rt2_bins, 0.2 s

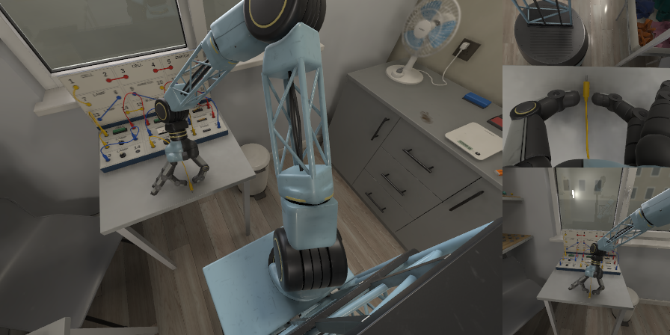R 499 182 16, -49 14 -86, 11 99 10, 18, tips 0 -22 158, 30 125 157, 0 19 160, -30 124 157. Base. Camera 6 170 692, 53 -27 -80, -46 -89 0

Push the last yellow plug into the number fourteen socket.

0 128 128 122 128 128 128 224 128 128 128 128 128 128 128 128 128 128 128 128 128 128 128
